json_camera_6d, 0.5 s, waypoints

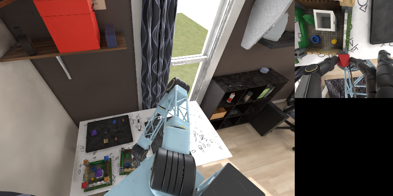R -45 532 1041, 2 70 72, 100 -7 4, 28, tips 0 -28 175, 30 108 170, 0 24 177, -30 98 175. Base. Camera 1229, 0 -69 -72
{"arm": {"position": [-0.045, 0.532, 1.041], "rotation": [-0.079, -0.713, 0.696, 0.997, -0.070, 0.041], "gripper": 0.028, "thumb": [0.000, -0.028, 0.175], "index": [0.030, 0.108, 0.170], "middle": [0.000, 0.024, 0.177], "ring": [-0.030, 0.098, 0.175]}, "base": [0.000, 0.000, 0.000]}

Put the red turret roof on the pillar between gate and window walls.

{"arm": {"position": [-0.045, 0.538, 1.047], "rotation": [-0.079, -0.713, 0.696, 0.997, -0.070, 0.041], "gripper": 0.014, "thumb": [0.000, -0.017, 0.172], "index": [0.030, 0.108, 0.170], "middle": [0.000, 0.006, 0.171], "ring": [-0.030, 0.098, 0.175]}, "base": [0.000, 0.000, 0.000]}
